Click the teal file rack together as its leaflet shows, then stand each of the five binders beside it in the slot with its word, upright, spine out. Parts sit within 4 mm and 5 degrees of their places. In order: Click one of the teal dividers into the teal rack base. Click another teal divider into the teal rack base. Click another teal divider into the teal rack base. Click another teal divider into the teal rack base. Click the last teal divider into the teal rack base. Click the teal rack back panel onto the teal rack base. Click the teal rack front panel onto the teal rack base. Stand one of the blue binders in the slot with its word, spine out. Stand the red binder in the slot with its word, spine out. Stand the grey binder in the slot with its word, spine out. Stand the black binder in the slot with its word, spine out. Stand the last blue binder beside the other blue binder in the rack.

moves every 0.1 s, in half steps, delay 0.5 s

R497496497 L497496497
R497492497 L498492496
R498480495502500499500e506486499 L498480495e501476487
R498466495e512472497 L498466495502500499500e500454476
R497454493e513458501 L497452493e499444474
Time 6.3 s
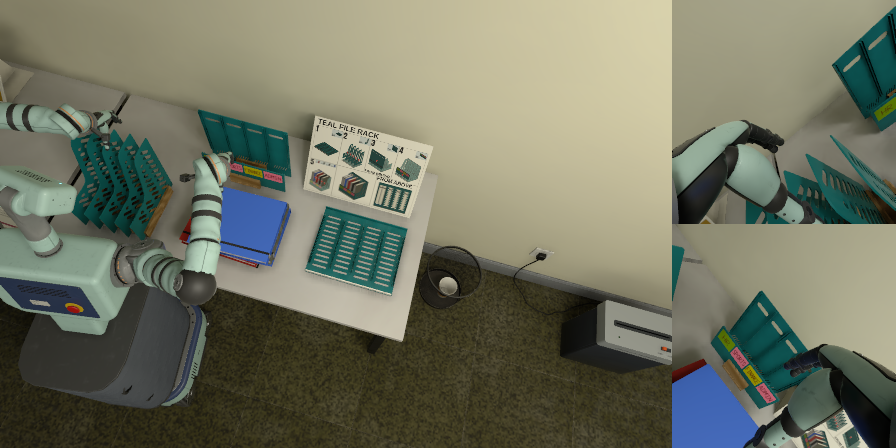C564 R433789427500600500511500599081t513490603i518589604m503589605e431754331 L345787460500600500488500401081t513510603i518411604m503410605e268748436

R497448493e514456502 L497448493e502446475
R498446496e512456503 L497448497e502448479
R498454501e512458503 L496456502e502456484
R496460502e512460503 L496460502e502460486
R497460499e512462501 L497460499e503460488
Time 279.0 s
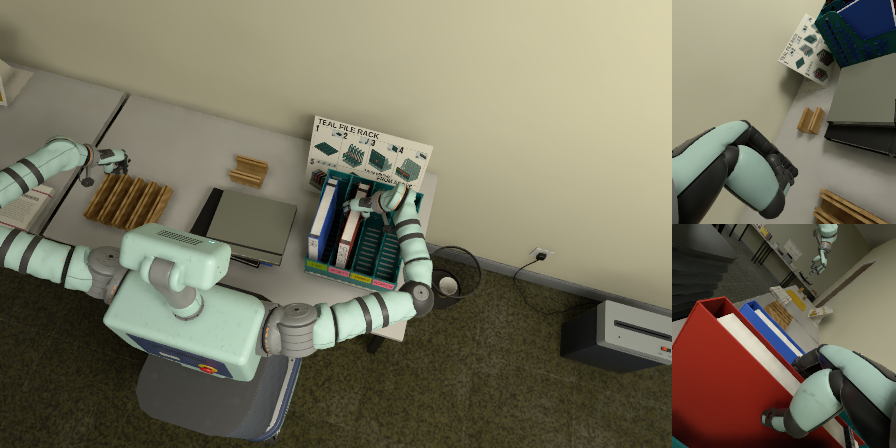C564 R529814409488599503406488531026t512518604i517556604m503557605e563771330 L359791429500600500428500430000t518463568i514460605m506463562e308730351

R498496499
R496498499500498500500
R496502501500496500500
R497504503
R496510501500498500500
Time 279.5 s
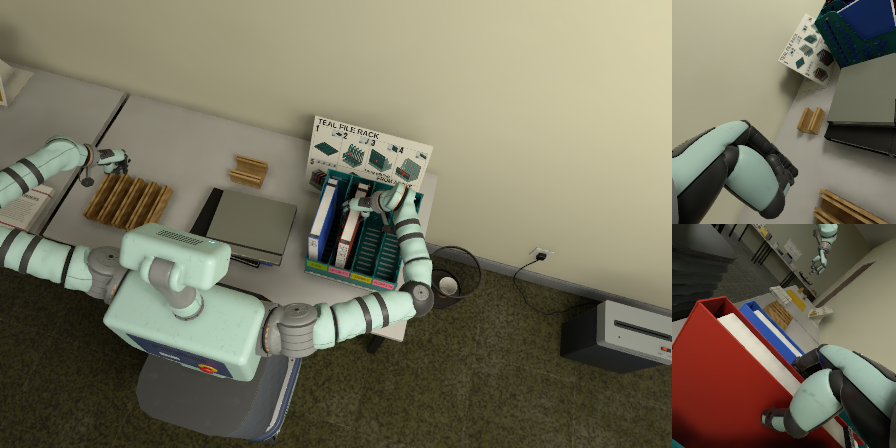C564 R529814409488599503406488531026t512518604i517556604m503557605e562771330 L359791429500600500428500430000t518463568i514460605m506463562e308730351

R498514499
R497514497
R499512496
R499508498
R499506498t503528491i500485495m500489496
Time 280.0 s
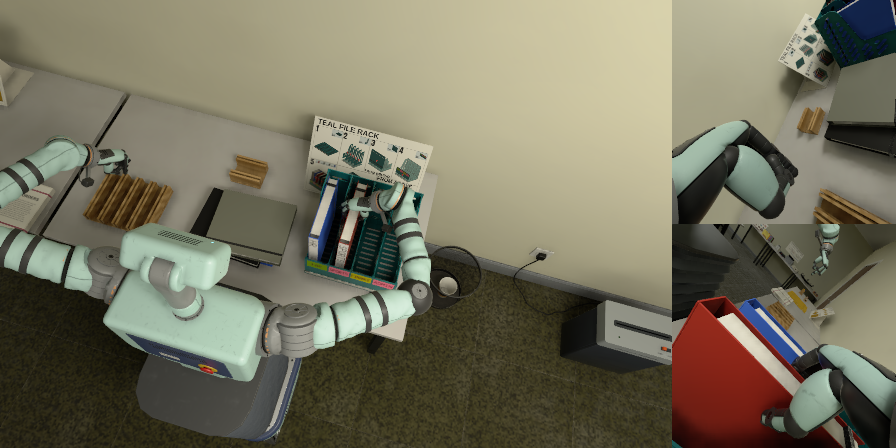C564 R528816410488599503405487529026t512518604i517556604m503557605e562773332 L359791429500600500428500430000t518463568i514460605m506463562e308730351

Rt501510498i500495499m500496499
Rt500499500i500501500m500501500
Rt500499500i500501500
Rt500498500i500502500m500502500
Rt500498500i500502500m500502500
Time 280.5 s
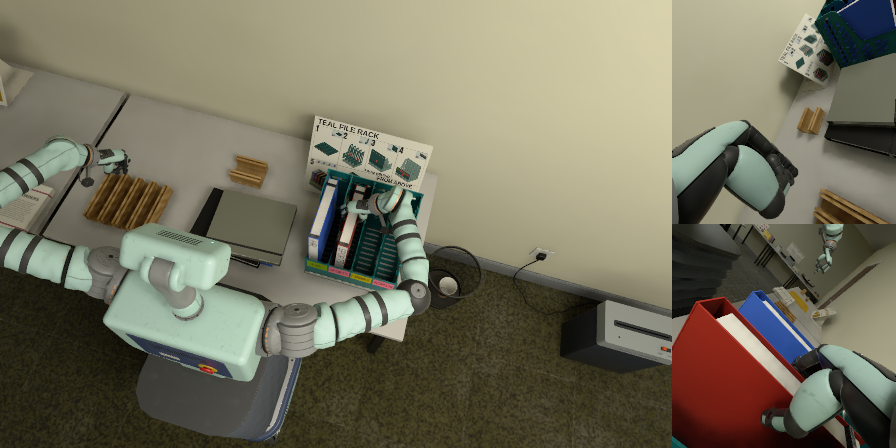C564 R528820410488599503405487529026t512518604i517556604m503557605e561774332 L359791429500600500428500430000t518463568i514460605m506463562e308730351

Rt500494499i500506500m500505500
Rt501493500i500509501m500508500
Rt501496500i500508500
Rm501504500
R501496498t501501500i501500500
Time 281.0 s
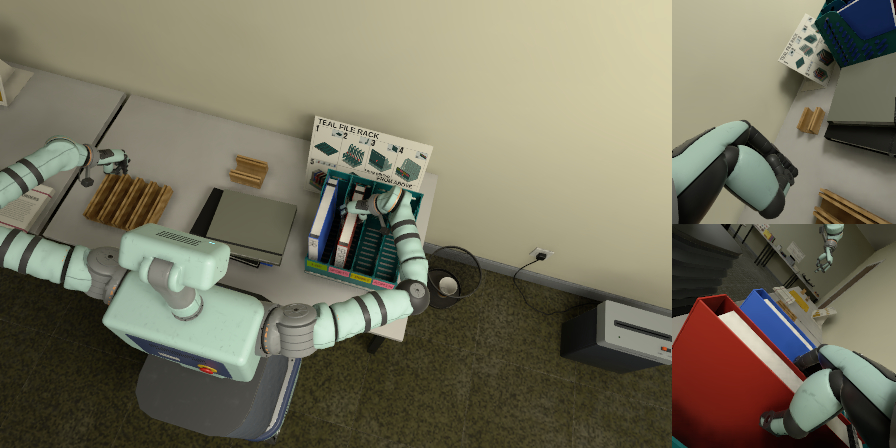C564 R528821410488599503405487529031t512515604i517559605m503559605e561775332 L359791430500600500428500430000t518463568i514460605m506463562e308731351

R501488498
R499474496
R498454494
R500434494
R500422494
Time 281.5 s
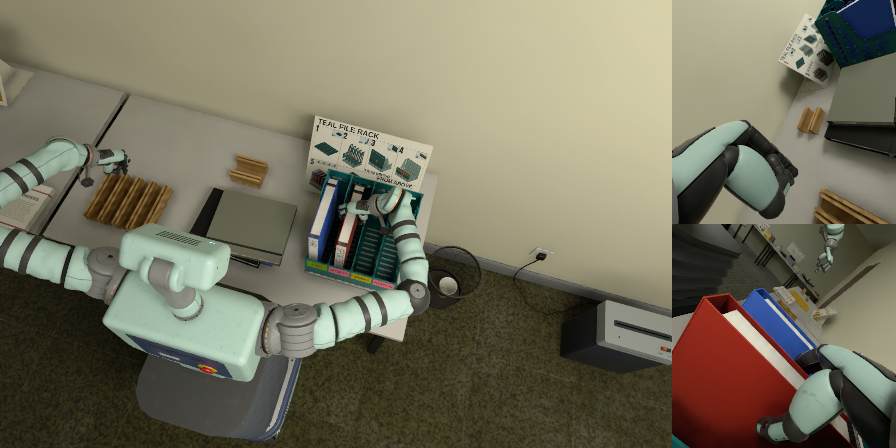C564 R528821410488599503405487529046t512510604i517568605m503567605e561775332 L359791429500600500428500430000t518463568i514460605m506463562e308731351

R499420496
R499436496
R499456498
R501476498
hold
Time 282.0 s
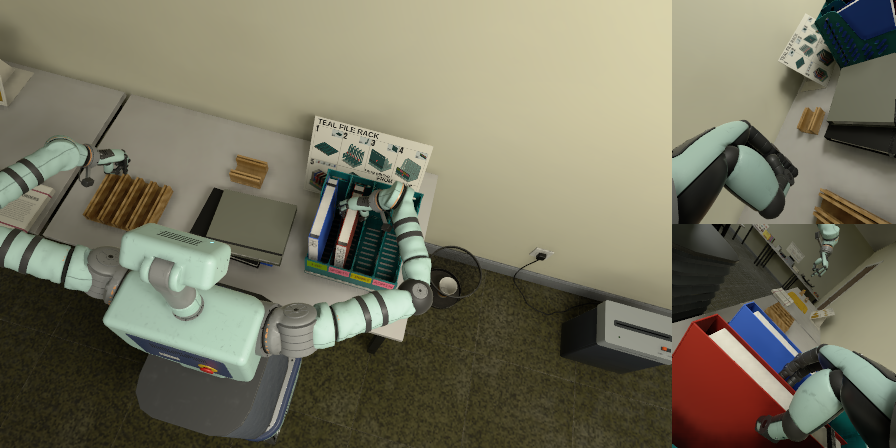C564 R528810409488599503405488529044t513511604i518567605m504568605e562768331 L359791429500600500428500430000t518463568i514460605m506463562e308731351

hold
hold
hold
hold
R499498498
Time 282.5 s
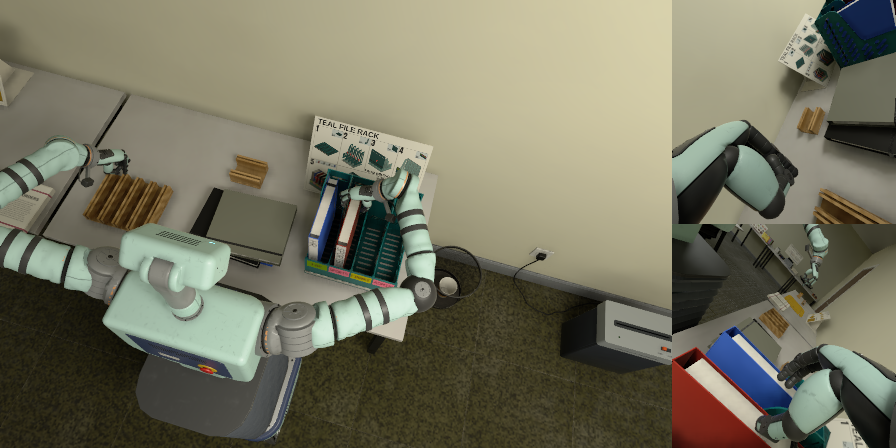C564 R528798409488599503405488529044t513511604i518567605m504568605e563764331 L359791429500600500428500430000t518463568i514460605m506463562e308731351

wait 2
R498498501498500494500i500501500m500501500
R497500503496498487500
R495516504498498484500
R495536504498498484500
R498556501
R500570500499500496500
R500560500
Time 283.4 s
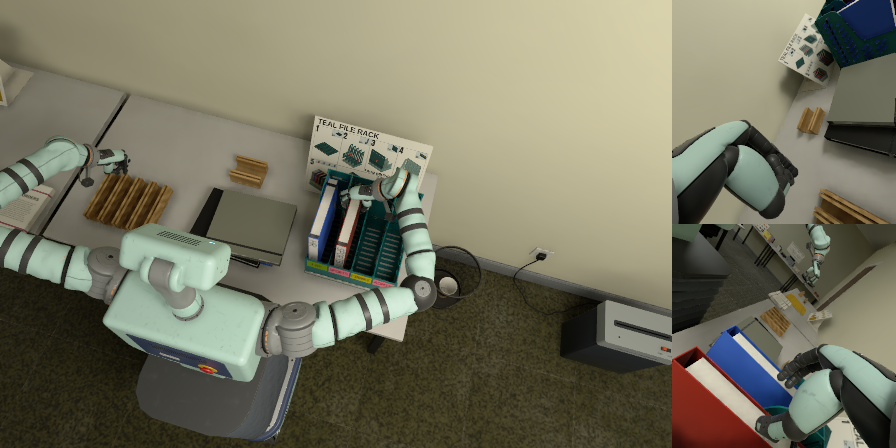C564 R528798409493600501404492529045t513511604i518568605m504568605e562763333 L359791429500600500428500430000t518463568i514460605m506463562e308731351

R499540498
R499524498
R499514498
R499506498
hold
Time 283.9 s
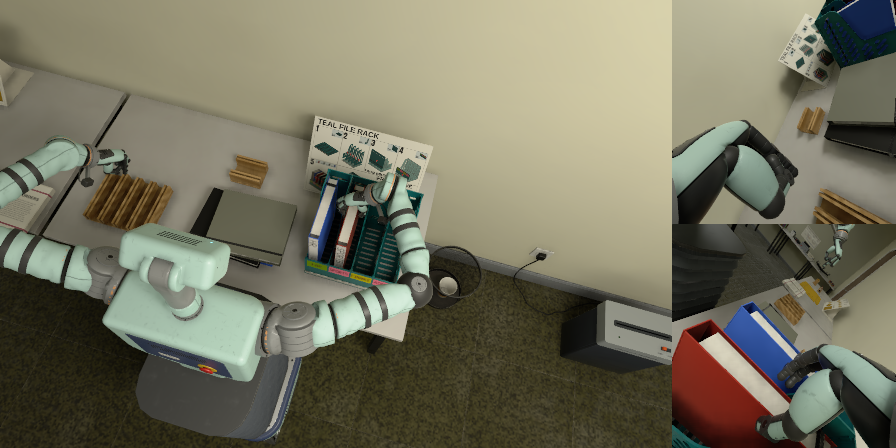C564 R528813410500600499404500528045t513511604i518568605m504569605e561768335 L359791429500600500428500430000t518463568i514460605m506463562e308731351

hold
Rt500503500i500497500m500497500
Rt500505500i500495500m500495500
Ri500495500
Rt500504500i500495500m500495500
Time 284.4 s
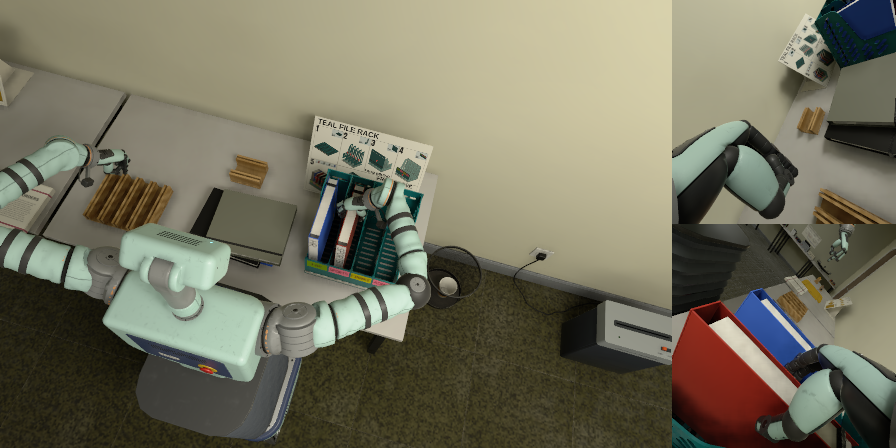C564 R528818410500600500404500528045t513511604i518568605m504569605e561770335 L359791429500600500428500430000t518463568i514460605m506463562e308731351

Rt500504500i500495500m500495500
Ri500495500m500495500
Rt500503500i500495500m500495500
Rt500499500i499500500m500495500
Rt500507499i500496499m500499499
Rt502523494i499486496m500495498
Rt503536486i499478492m500490496
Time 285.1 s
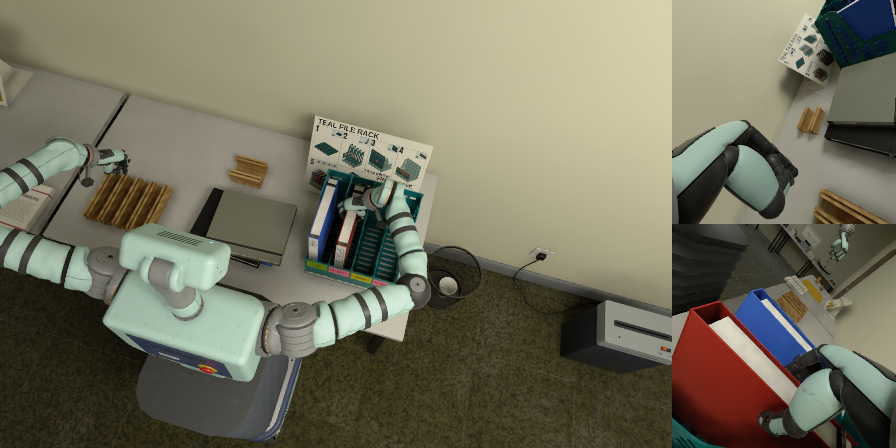C564 R528818410500600500404500528033t513516604i518561605m504562605e561770335 L359791429500600500428500430000t518463568i514460605m506463562e308731351

Rt504537484i499475490m500487495
Ri500473489m500485494
R499496498
R499494498t505536483m501486495
R502490499t505537483
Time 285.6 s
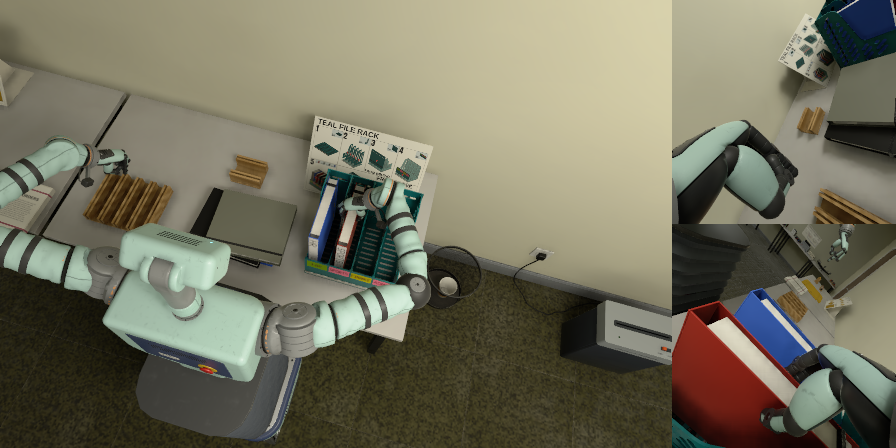C564 R528818410500600500404500528026t513520604i517558605m504559605e561770335 L359791429500600500428500430000t518463568i514460605m506463562e308731351

R504488499
R505488496
R507490494502498499500
Rt502537482
R501492498
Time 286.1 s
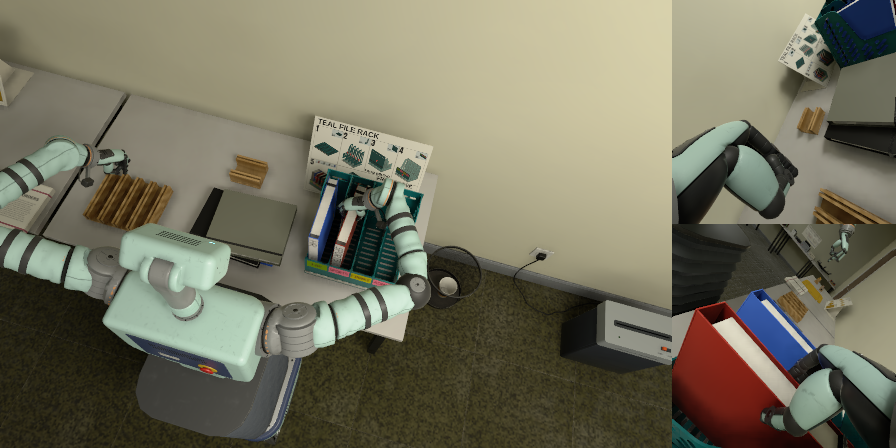C564 R528818410500600500404500528025t514519604i513557605m503557605e561770335 L359791430500600500428500430000t518463568i514460605m506463562e308731351

R501494498
R499498498t501537483m501488495
R499500498
R497502497t499529490i503478492m501491497
Rt500511498i502493499m500497499
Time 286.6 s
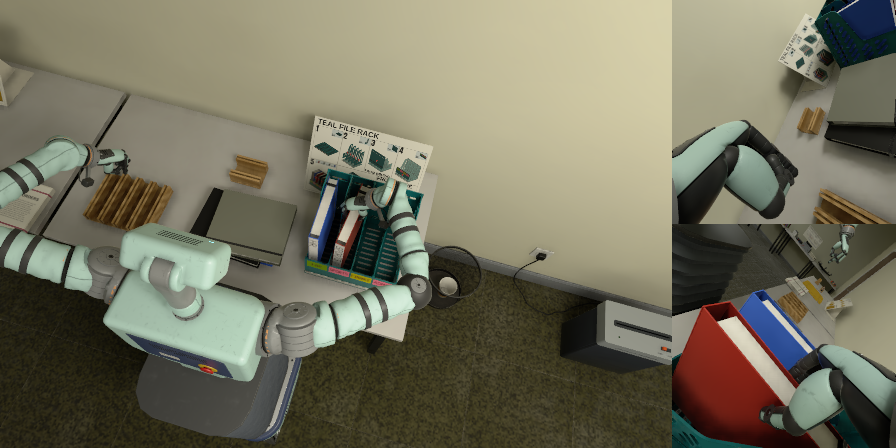C564 R529817410500600500404500527025t515520604i513557605m503557605e561770334 L359791429500600500428500430000t518463568i514460605m506463562e308730351

R499498496t501500500i500501500m500501500
Rt502500500i499502500m500501500
Rt502499500i499502500m500502500
Rt502499500i499502500m500502500
Rt501494499i500505500m500505500
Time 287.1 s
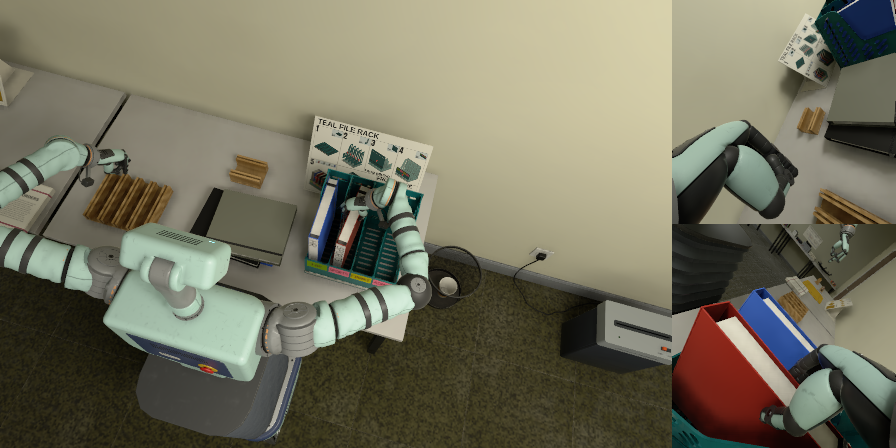C564 R529818410500600500404500527026t512518605i513557605m503557605e561770334 L359791429500600500428500430000t518463568i514460605m506463562e308730351

Rt500492499i502508500m501507500
Rt499495500i502506500m501506500
Ri504503500
R499496498t499500500
R499488498
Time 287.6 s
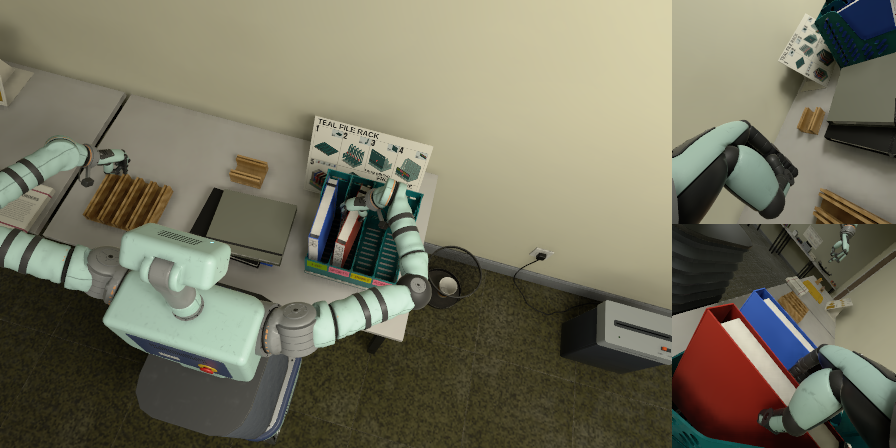C564 R529818410500600500404500527034t515515605i513562605m502561605e561770334 L359791429500600500428500430000t518463568i514460605m506463562e308730351

R501478498
R502462499
R502446499
R501434498
R499430498
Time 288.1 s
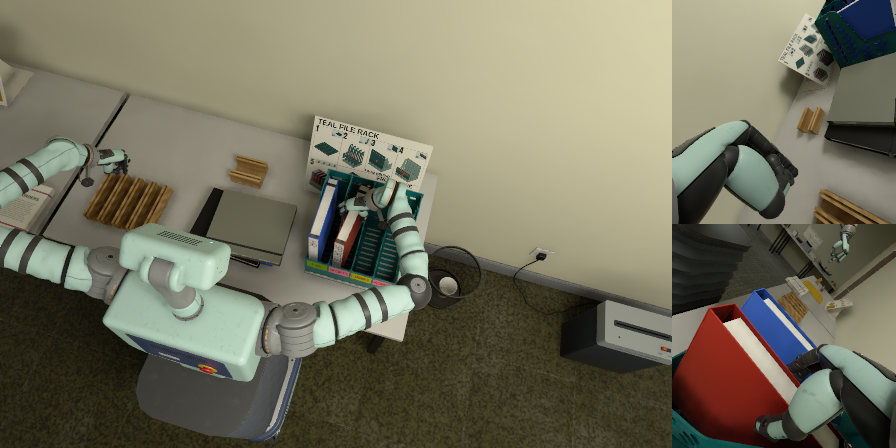C564 R529817410500600500404500527044t513511604i517567605m503567605e561770334 L359791429500600500428500430000t518463568i514460605m506463562e308731351

R499442498
R499460498
R500478500
hold
R499498498
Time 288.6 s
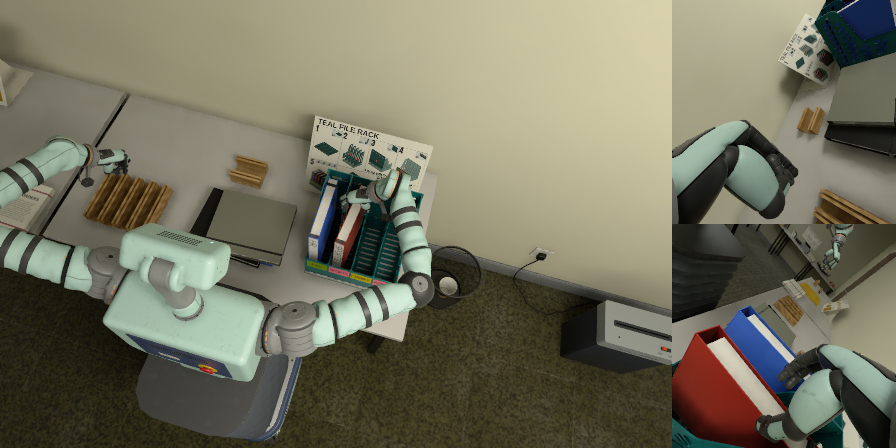C564 R529803410501600500404500527044t513511604i517567605m503567605e562763335 L359791429500600500428500430000t518463568i514460605m506463562e308731351

hold
R499498496500502500500i500501500m500501500
R497500497501510502500
R495508497501516502500
R495538495500514500500
R495568495500510500500
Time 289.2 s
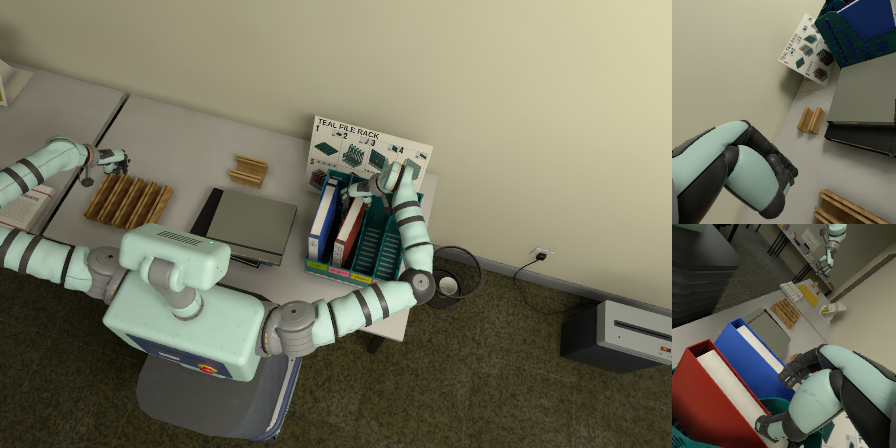C564 R529797410500600500404500527044t513511604i517567605m503567605e561761335 L359791429500600500428500430000t518463568i514460605m506463562e308731351

R495572497
R495560497
R497542497
R499526496e498522499
R499512496
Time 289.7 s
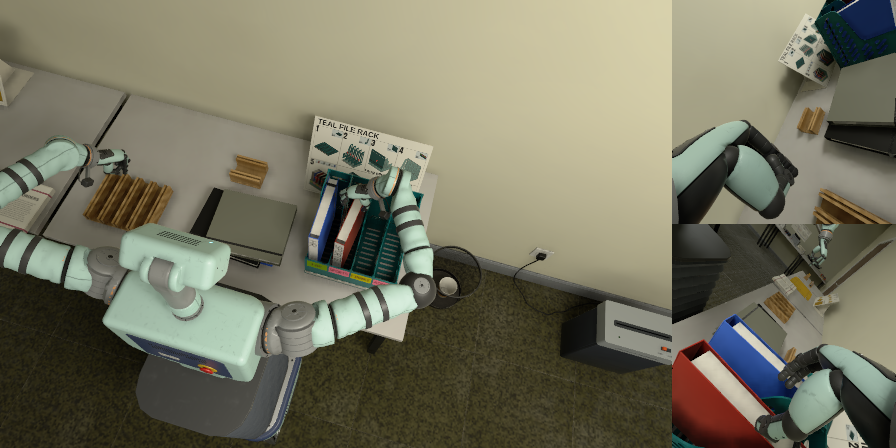C564 R528804410500600500407500536045t513511604i517568605m503568605e562765332 L359791429500600500428500430000t518463568i514460605m506463562e308731351

hold
hold
Rt499503500i500497500m500497500
Rt499505500i500495500m500495500
Rm500495500
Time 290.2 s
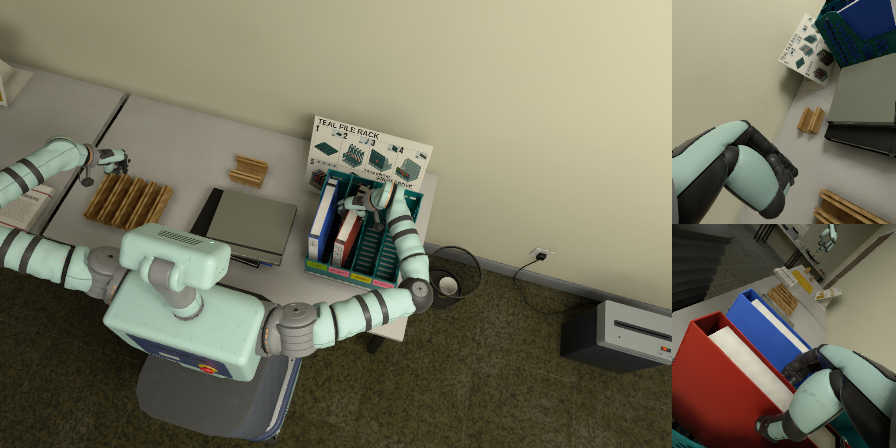C564 R527817410500600500407500537045t513511604i517568605m503568605e562771332 L359791429500600500428500430000t518463568i514460605m506463562e308730351

Rt500504500i500495500m500495500
Rt500504500i500495500m500495500
Rm500495500
Rt500504500i501495500m500495500
Rt500499500i501495500m500495500
Ri500495500m500500499
